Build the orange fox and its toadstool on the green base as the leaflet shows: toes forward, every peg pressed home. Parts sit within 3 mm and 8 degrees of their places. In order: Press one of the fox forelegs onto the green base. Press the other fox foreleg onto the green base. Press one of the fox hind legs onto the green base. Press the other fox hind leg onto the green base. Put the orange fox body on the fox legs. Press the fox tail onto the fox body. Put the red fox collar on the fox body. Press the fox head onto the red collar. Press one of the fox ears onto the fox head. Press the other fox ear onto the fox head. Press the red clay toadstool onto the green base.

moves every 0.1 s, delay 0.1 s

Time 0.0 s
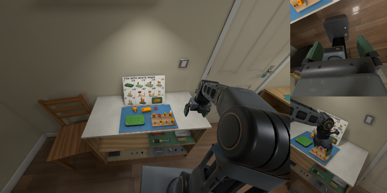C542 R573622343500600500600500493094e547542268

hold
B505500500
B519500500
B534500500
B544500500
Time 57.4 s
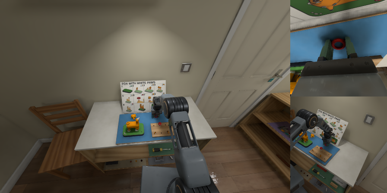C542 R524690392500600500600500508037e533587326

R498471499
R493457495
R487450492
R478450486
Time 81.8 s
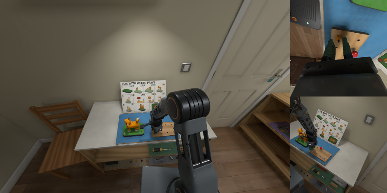C542 R517678346500600500457500591023e530557301

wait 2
R499506500
R498512499500500501500
R498515499
R499514499
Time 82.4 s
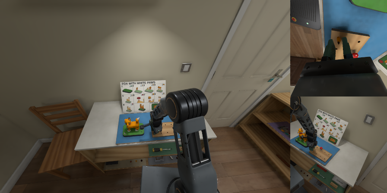C542 R517680346500600500457500590023e529558302

R500511500
R500509500
R500505500
hold
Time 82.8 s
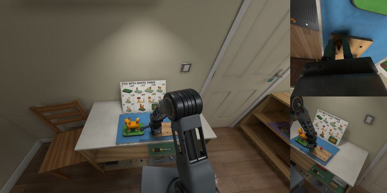C542 R517686346499600500457500591023e528561306

hold
R500500499500500500477
hold
R500500500
hold
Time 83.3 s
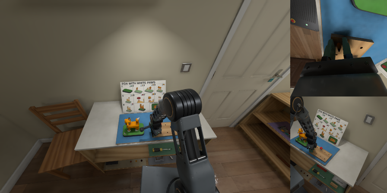C542 R517686345499600500458500591017e528561306

hold
hold
hold
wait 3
R500486500
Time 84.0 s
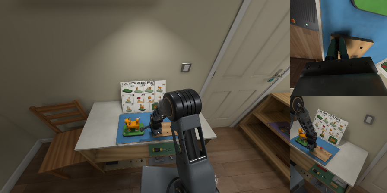C542 R517686345499600500457500591009e528561306

R500470500
R497456500500501500500
R492447502500502500500
R482446503500503500500
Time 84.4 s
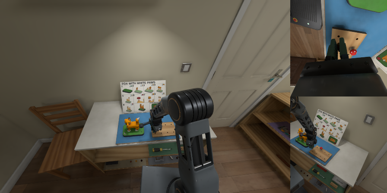C542 R515668346499600501459499591009e531552294

R471450505499505500500
R459460507499507500500
R450468508500509500500
R445473509500510500500
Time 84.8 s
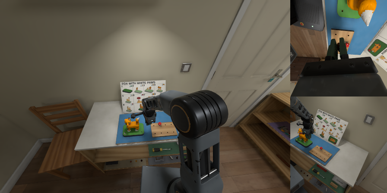C542 R499650348500600501468499595009e528549287

R445476509499510501500
R445478510500510501500
R446479509500510501500
R449484508500510500500
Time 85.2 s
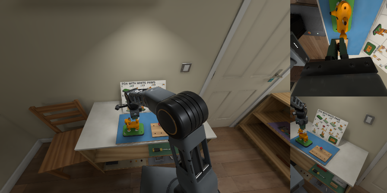C542 R475640352500600500483500599009e519553290

R455492507500509500500
R471508504500505501500
R487521502500502501500
R497527501
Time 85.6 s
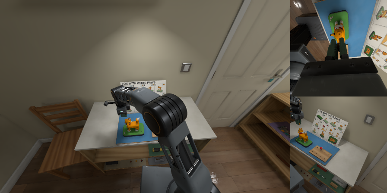C542 R462642354500600500492500600009e511559294

R499526501
R500516500
hold
hold
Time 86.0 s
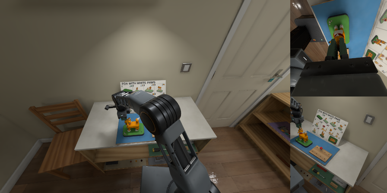C542 R461649355499600500492500600009e510561296

hold
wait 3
R500501500
hold
R500504500
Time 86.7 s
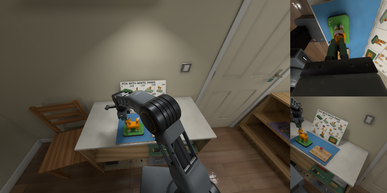C542 R461649355499600500492500600009e510561296

R501507500
R501508500
R500507500
R500504500
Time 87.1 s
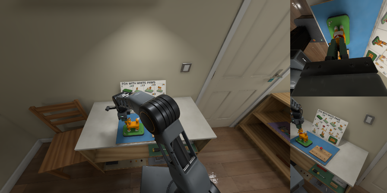C542 R462652355499600500492500600009e509562296

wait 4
R500500500
hold
hold
hold
R500500500500500500515
R500500500500500500510
hold
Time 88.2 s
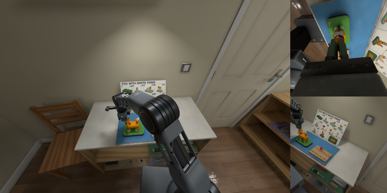C542 R461652354499600500492500600009e509562296

hold
hold
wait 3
R501487501
R502474501500501500500
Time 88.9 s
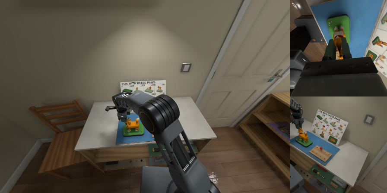C542 R461652354499600500492500600019e509562296

R507468501500503501500
R515472501500505502500
R532485503500510504500
R547499505500515507525
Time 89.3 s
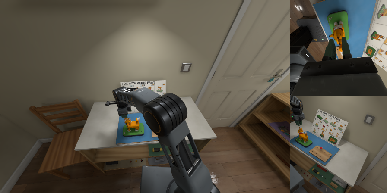C542 R466639355497600501497499600019e516555292

R555509507500518508500
R557514508501518508500
R557515508502518508500
R557515509502519508500
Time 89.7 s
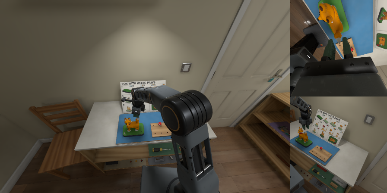C542 R490643358485599504524500597033e528550289

R557515509503519508500
R557516508503518507500
R555520508504518506500
R552527508504517506500
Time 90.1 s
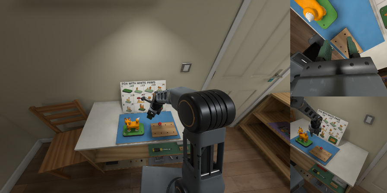C542 R514650362476596513550500587044e538549290

R539538507503513504500
R525547504502508502500
R511542502
R503531500
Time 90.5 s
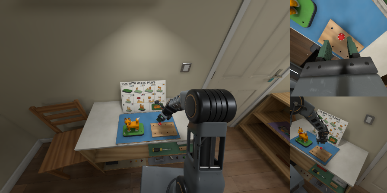C542 R529667365473594521564501577044e543555300

R500516500
R499506500
hold
hold
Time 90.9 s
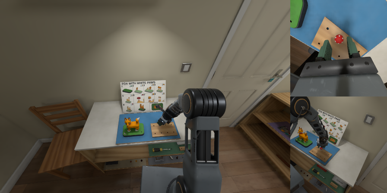C542 R529673365474594522564500577044e543558303

hold
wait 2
R500507500
R500515500500501501500
R500518501
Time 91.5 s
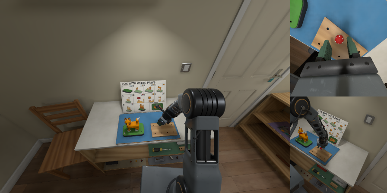C542 R529675365474594522564500577044e543559306

R500517501
R500515500
R500512500
R501506500
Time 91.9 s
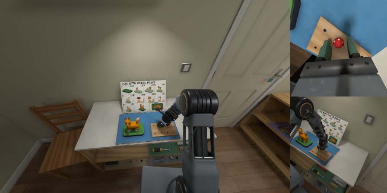C542 R529682365473594522564501577044e543563310

hold
hold
R500500500500500500460
R500500500500500500460
R500500500500500500460
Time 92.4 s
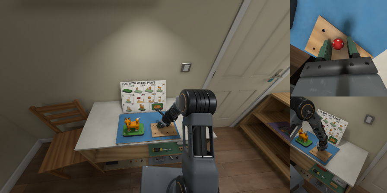C542 R529683365473594522564501577044e543563310

hold
R500500500500500500461
hold
hold
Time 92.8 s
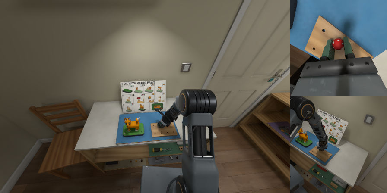C542 R529683365473594522564501577028e543563310

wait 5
R498487499
R493474498
R477472490
R460479483
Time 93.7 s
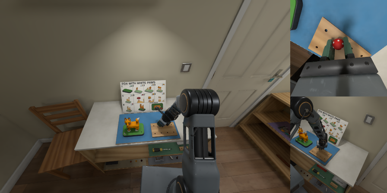C542 R527676364473594522564500577028e540558304

R449488479
R445495476
R446501476
R449505478
